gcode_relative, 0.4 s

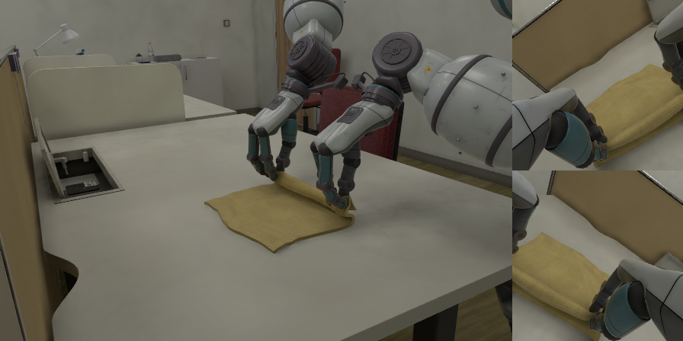R 679 -335 49, 0 -1 -100, 100 4 0, 0, tips 21 47 153, 30 66 155, 5 64 154. L 666 -133 53, 0 0 -100, -100 -5 0, 0, tips 23 -45 155, 31 -64 155, 8 -62 154. Camera 1118 439 339, -43 -85 -31, -88 47 -4

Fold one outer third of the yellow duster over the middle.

T1 G91 G1 X4.8 Y0.6 Z-11.0
T2 G91 G1 X3.6 Y0.7 Z-9.9
